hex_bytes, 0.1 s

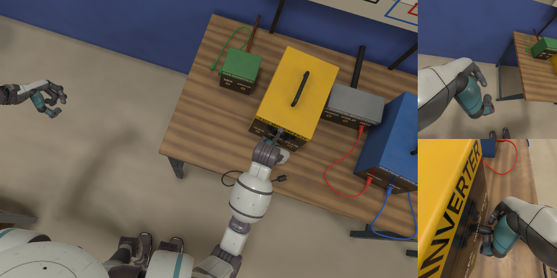R 307 1332 351, -15 78 60, 78 47 -42, 19, tips 24 31 133, 25 86 135, 9 54 94. L -503 1112 423, 56 74 -37, -6 -41 -91, 13, tips 24 -35 133, 26 -82 135, 9 -55 93. Base. Camera 1381, 3 96 27, 100 -3 0

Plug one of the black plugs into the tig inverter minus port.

79082D7307A881D7F7D72800800800800800800800800800800800800800800800E3E800800800800800800800800800800800800
